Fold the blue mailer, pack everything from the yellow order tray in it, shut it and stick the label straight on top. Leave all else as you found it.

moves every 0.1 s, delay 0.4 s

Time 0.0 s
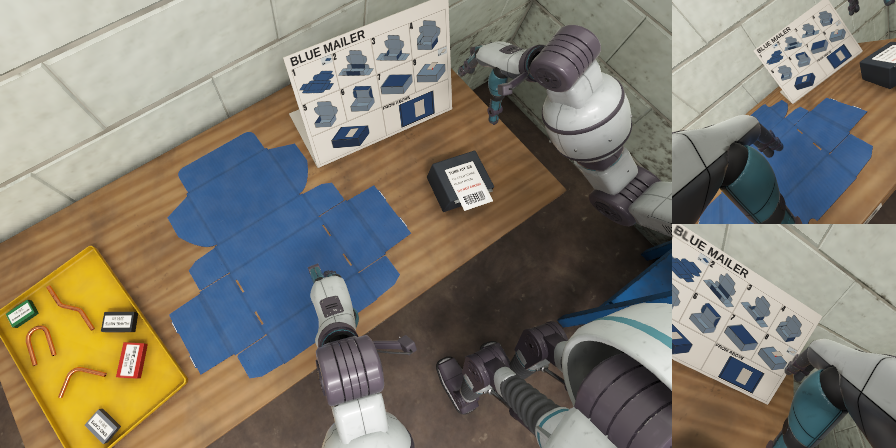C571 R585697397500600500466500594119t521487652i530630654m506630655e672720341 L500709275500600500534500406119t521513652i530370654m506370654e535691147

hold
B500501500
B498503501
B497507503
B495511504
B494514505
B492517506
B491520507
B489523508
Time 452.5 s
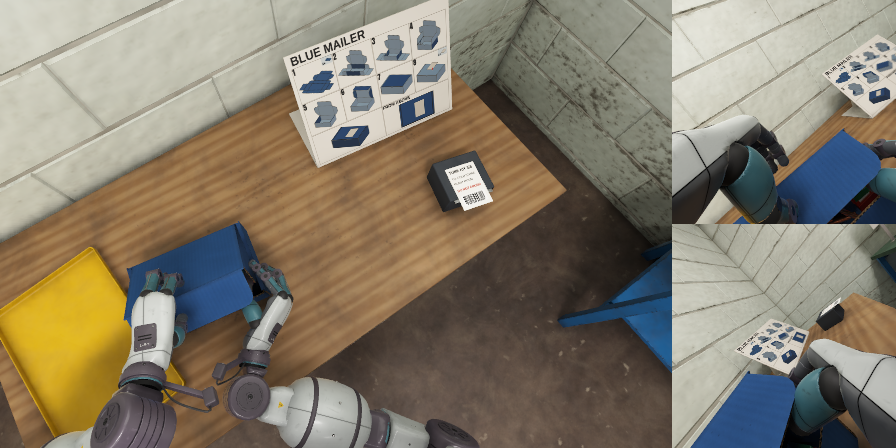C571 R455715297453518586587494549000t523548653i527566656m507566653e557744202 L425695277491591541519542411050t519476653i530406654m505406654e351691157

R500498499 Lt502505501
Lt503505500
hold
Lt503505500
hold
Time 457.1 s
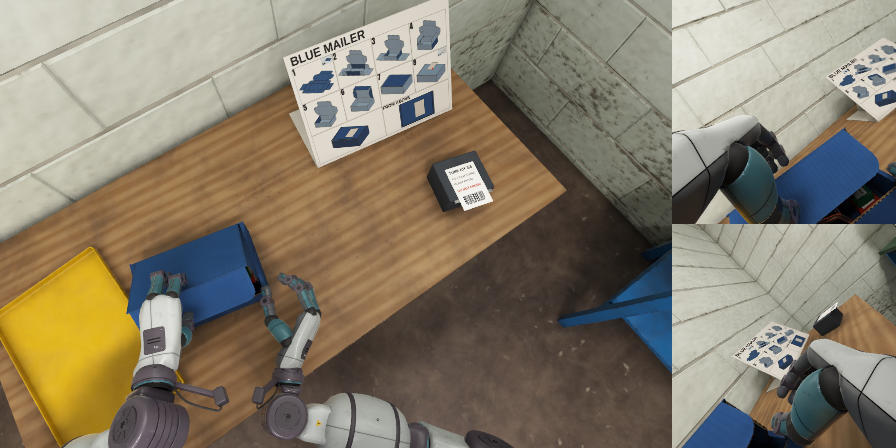C571 R469717288446516582582491556021t521538653i530579654m506580654e580740198 L425698278489588547520548415051t521478653i530406654m505406654e354695155

hold
Lt500500501
R500502501
hold
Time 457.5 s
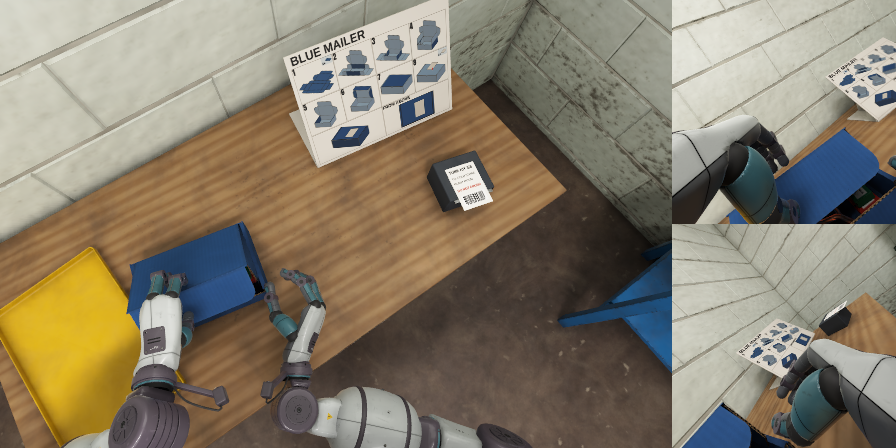C571 R470716290443518580580490559022t521536653i530579655m506580655e583739200 L425698278489588547520548415051t522478653i530406654m505406654e354695155

R500501501
hold
hold
R504496512498494497500t500501500i500499500m500498500
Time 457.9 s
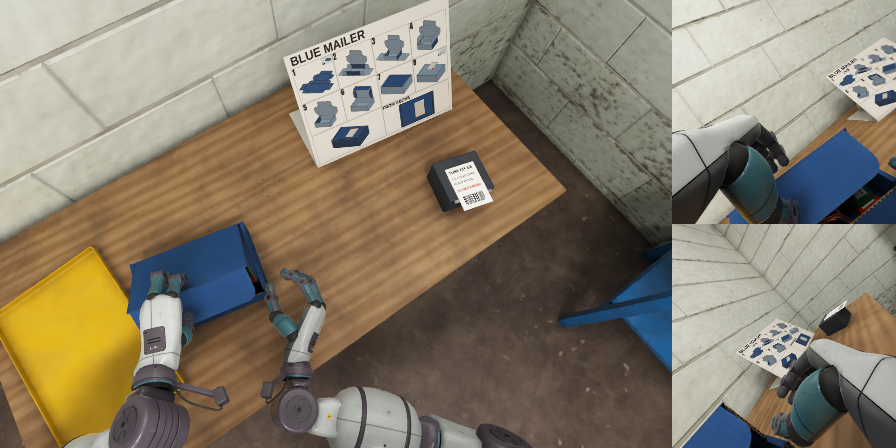C571 R470716290443518580580490559023t521536653i530579654m506580655e583739200 L425698278489588547520548415052t521478653i530406654m505406654e354695155

R507491524497487494500t500504500i500496500m500496500e533479530
R505491530497484492500i500495500m500496500
R501494530497485492500t500504500i500495500m500495500 Lt499500499
R495496529497485492500t500504500e526472539
R491496529497484492500t500504499i500497499m500498499 Lt500499499
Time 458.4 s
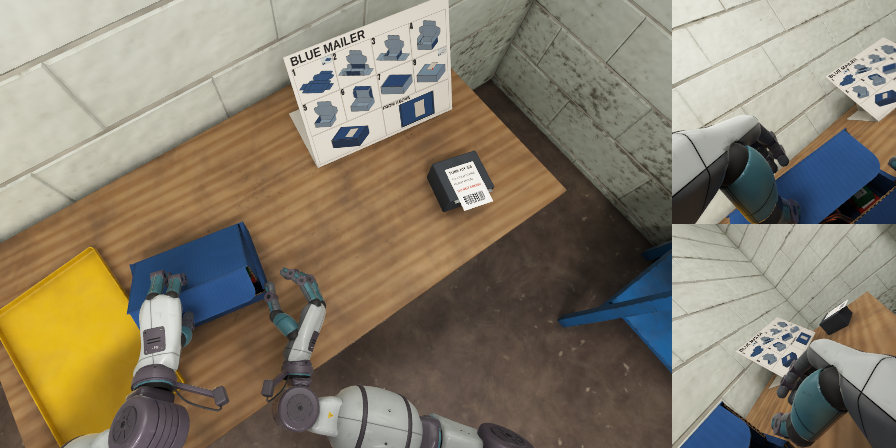C571 R470716292441520578578489561022t521536653i530579654m506579655e586737202 L425698278489588547520548415052t522478654i530406654m505406654e354695155

R490498530496484492500t500499500i500499500m500499500
R491499530496485492500t500502500i500496500m500497500e517467539
R492498530497485492500t500502501
R492498530497484492500i500496500m500496500 Lt500498500
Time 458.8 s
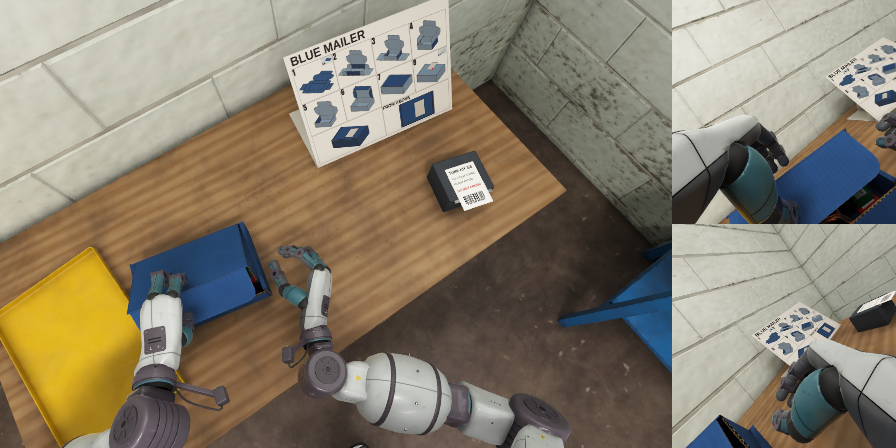C571 R470714304428530563561484577012t522541653i530574655m506574655e599727217 L425698278489588547520548415052t521479653i530406654m505406654e354695155

R489499530496484492500t500504500i500495500m500495500
R486499530496484492500t500505500m500495500e504462540
R479502526497484492500t500505500i500496500m500496500 Lt500498501
R473505523497484492500t500505500
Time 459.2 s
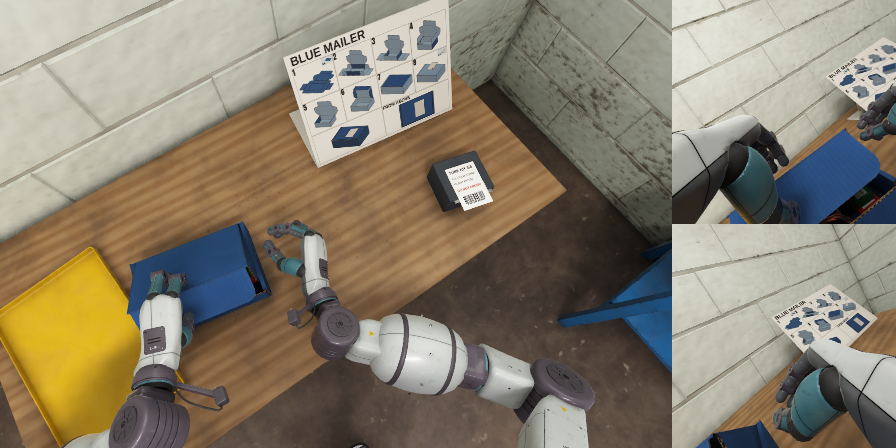C571 R465713316420541544541482590007t522543653i530570655m506571655e605714233 L425698278489588547520548415053t521479653i530406654m505406654e354695155

R469507522496485491500t500505498i500496499m500498499
R469506523496485492500t501513496i500490497m500495498e478466541
R469507523497484492500t502521492i499485494m500493497
R469508523497485492500t503525490i499483492m500492496
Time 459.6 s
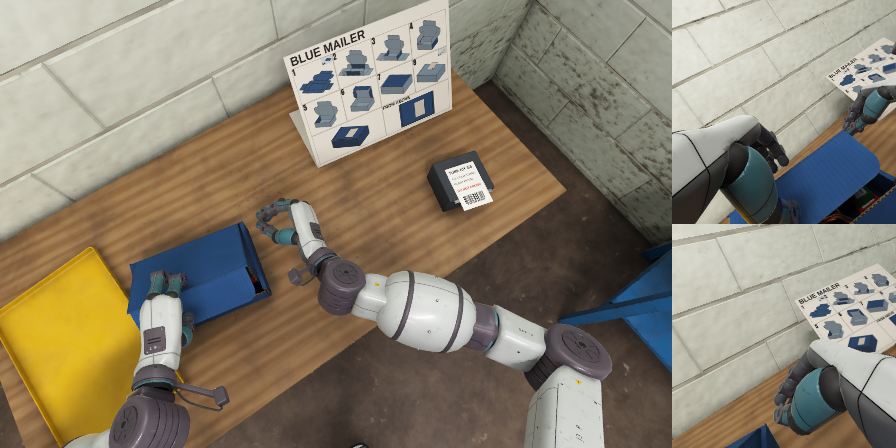C571 R459714327418552523517484597000t522548653i530566655m506566655e606700249 L425698278489588547520548415052t521479653i530406654m505406654e354695155

R467508518497486492500t503522491i499484493m500495497
R464509511497486492500t503519492i499486494m500496498 Lt500499499
R460511503497487493500t503520492i498485494e461469530
R457513496498488493500m501496498
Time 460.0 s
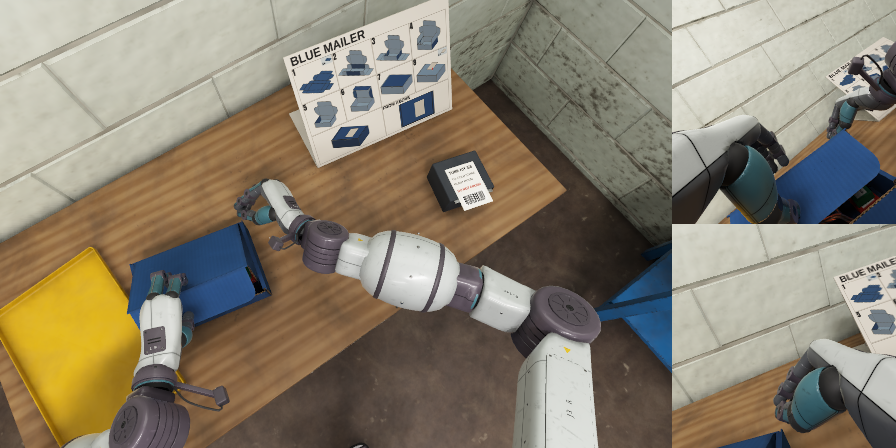C571 R445718335422562502493488599000t521552653i530564655m506562653e597687265 L425698278489588547520548415052t521478654i530406654m505406654e354695155

R457514493498488493500t503519492
R458511492498489494500t503517493i501486494m501497498
R464508487499493496500t504518493i501485494m500496498e464492509
R471506481t504520492i500484493 L500501501t501498500
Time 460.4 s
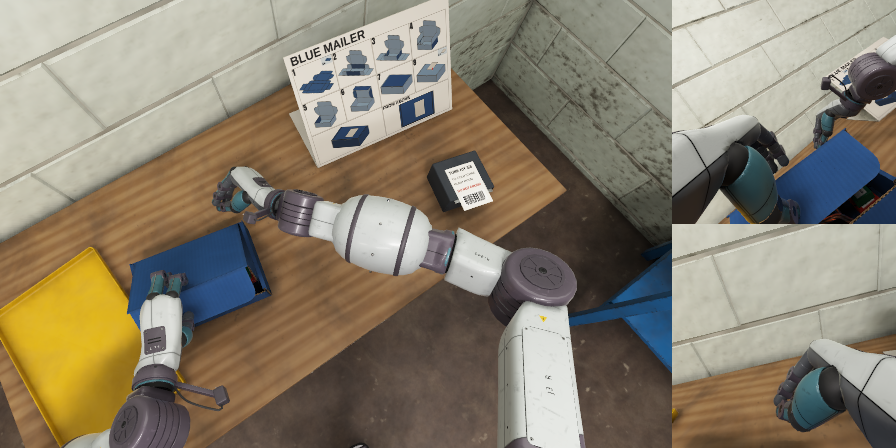C571 R430723339430570484472494596000t521553652i529565655m506561653e582674279 L425698278489588547520548415052t521478653i530406654m505406654e354695155

R480503480t503521491
R485502482t503519492i499485493
R493501488e497505499
R498501491t504520492
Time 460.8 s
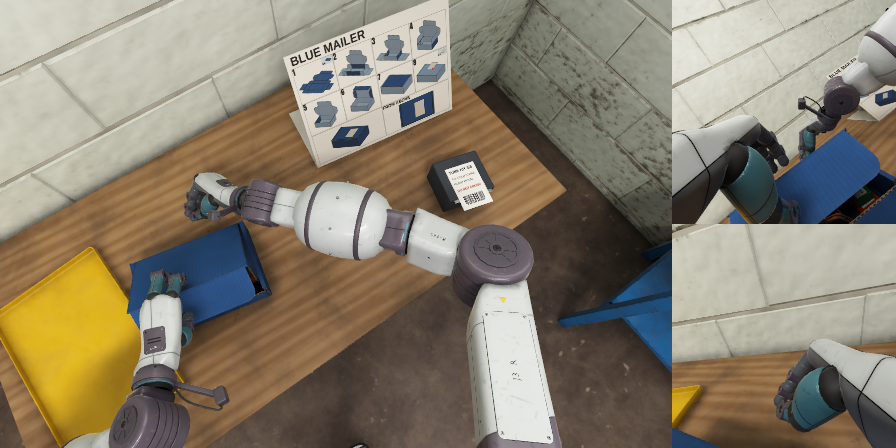C571 R412729333439574472458500591000t521553652i531564655m506561653e562669286 L425698278489588547520548415052t521478653i530406654m505406654e354695155

R500501495t503521491i498485493
R500500498t503521491m501495497 Lt501499501
Ri497484493
Rt503522491
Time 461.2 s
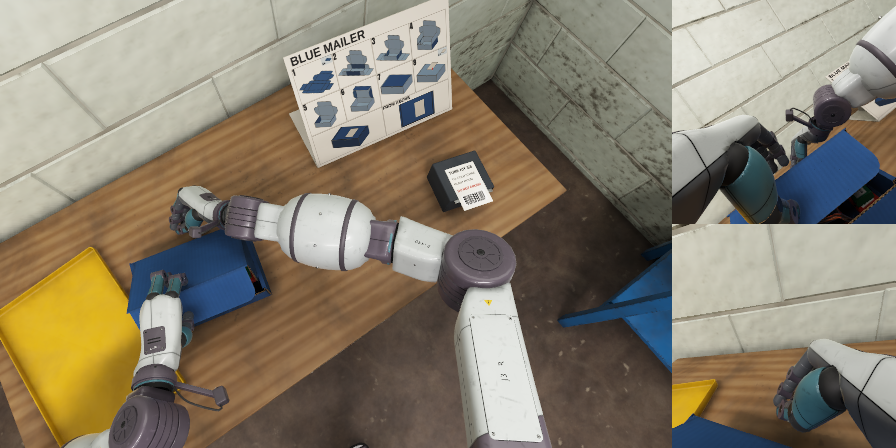C571 R406729327439575472458499591000t521553652i531564654m506561653e560672285 L425698278489588547520548415052t521478653i530406654m505406654e354695155

L499502501
R501502499 L499504503501501500500t501499500
R501503497 L499506504502501501500
R501504497t504521491 L499507506501501500500
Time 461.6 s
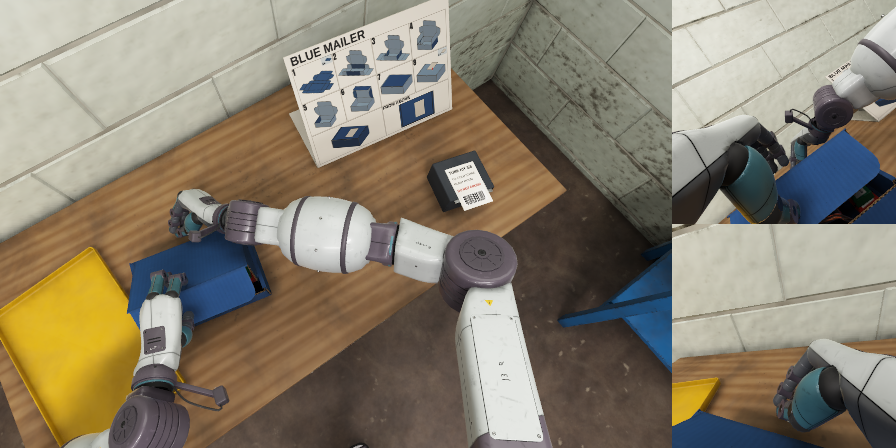C571 R407729325439574472458499591000t521554652i530564655m506561653e560672285 L425698278489588547520548415052t521478654i530406654m505406654e354695155

R501504497 L498506507499500499500t500500499e499498503
L497505508497500499500
L498506508496500499500
Rm500495498 L498506508496500499500t500497500
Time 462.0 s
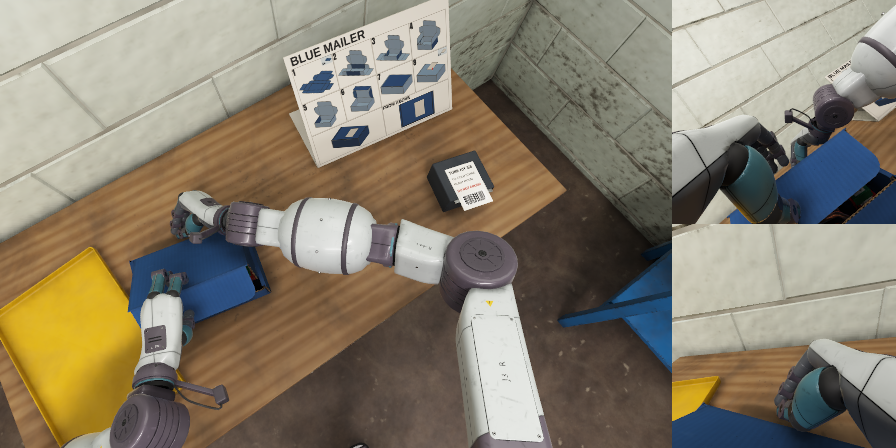C571 R407730325439575472458499591000t520554652i529565655m506561653e561673285 L425700280489587548519549415052t521478654i530406654m505406654e354696154

L497505507496500499500
Rt504520492i500483493 L497504508495500499500t501496500
Rt503518493i500484494m500496498 L497504507495500499500
Rt503516493i500485494 L498503505t500495500
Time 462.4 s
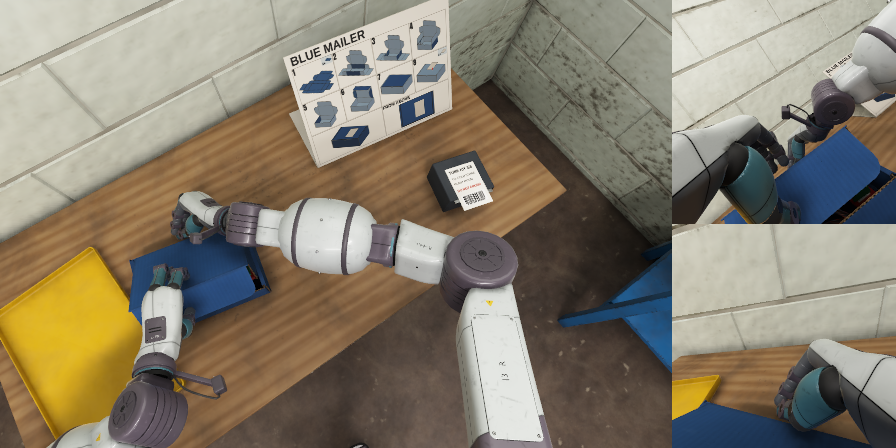C571 R407730324440575472458500591000t520554652i529565655m506561653e561673285 L424702282490590543520544413054t521480653i530406654m505406654e354694157

Rt502512495i499488495m501498499
R500503499t502511496i499489496 Lt500495500
Rt503514495i499487495
Rt503517493i499485494m500496498 Lt500495499
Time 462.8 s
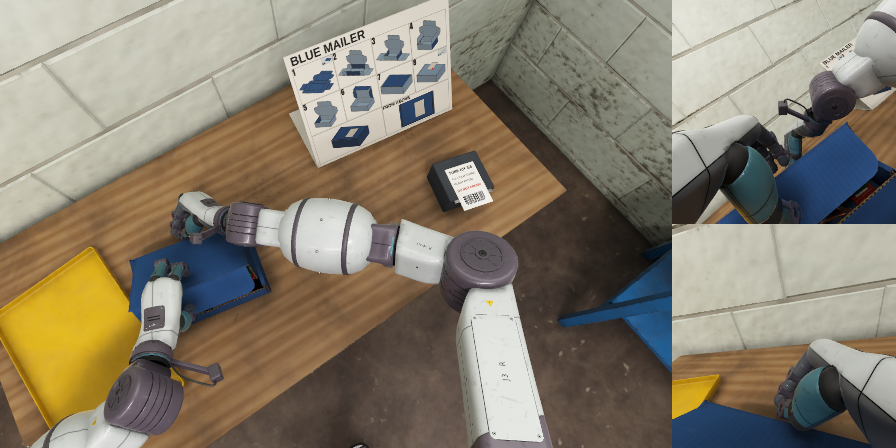C571 R407730324440575472458500591000t521554652i530565655m505561653e561673285 L423704284492593536520537409054t522480653i530406654m505406654e354693161

Rt502514495i499487495m500497499 Lt500494499
Rt502512495i498488495
Rt502511496i499489496m500498499
Rt502510496i499490496
Rt502511496i499489496
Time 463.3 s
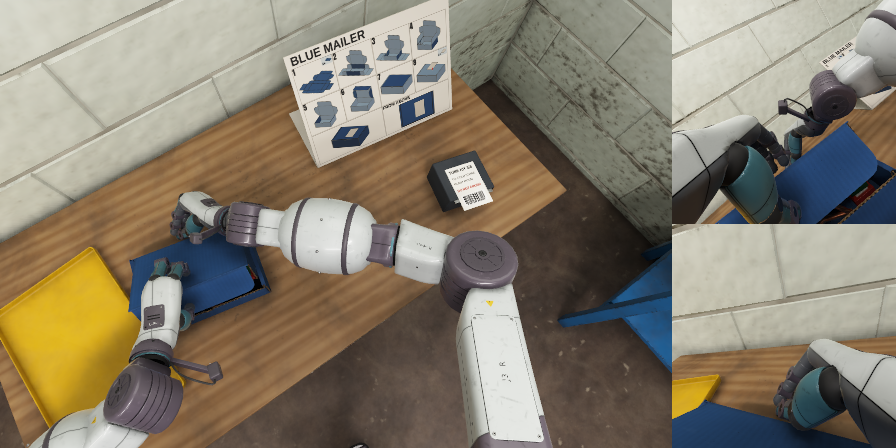C571 R407730324440575472458500591000t521554652i531565655m506562653e561673285 L423704284492593536520537410053t522479653i530406654m505406654e354693161

Lt499495500
hold
hold
Rt502510496i500489496 Lt500496500
hold
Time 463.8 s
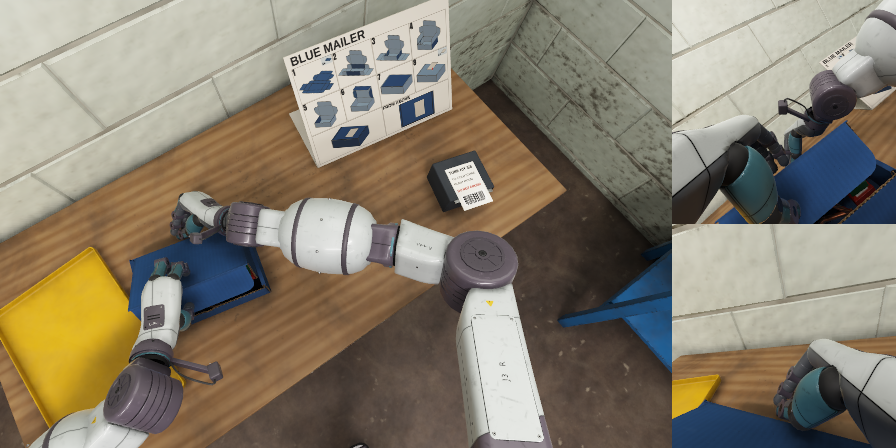C571 R407730324440575472458500591000t521554652i530566655m506562653e561673285 L423704284492593536520537410052t522478653i530406654m505406654e354693161

Lt500497500
Rt502511496
Rt502512495i498488495
hold
Lt500497500
Rt503515494i499487494m500497498
Rt503516494i499486494m501496498
Rt503517493i499485494
Rt503519492i500483493m501495497 Lt500498500
Rt503518492i500484493m500495497
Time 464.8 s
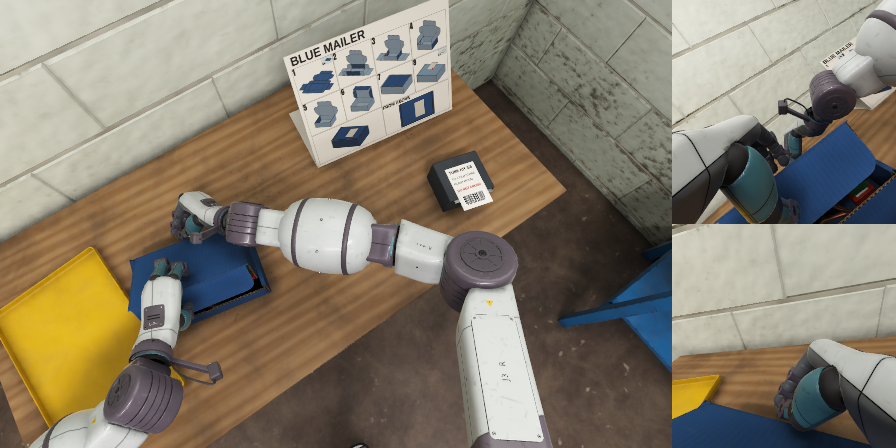C571 R407730324440575472458500591000t520554652i529566655m506561653e561672285 L423704284492593537520537410051t521478653i530406654m505406654e354693161

Rt503517493m500496498
Rt503519492i498484493m500495498 L498502503
Rt503520492i498483493 L498504505
Rt503519492 L498506505502500501500t500498499
Rt503516494i498485494m501496498 L499508503503500501500
Rt503512495i500487495m500498498 L499509501504500501500
L499509501505500502500
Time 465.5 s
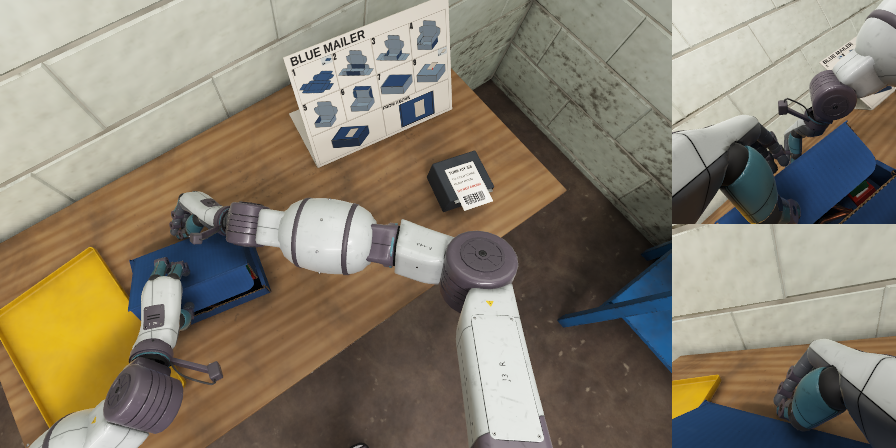C571 R407730324440575472458500591000t521555652i531565655m506561653e561673285 L423704285492593537520538410052t522478654i530406654m505406654e354693161

Ri499487495m500497498 L500507501
Rt503516493i498485493m501495498
Rt503517493i498484493
Rt503518493i499483493 Lt499498501
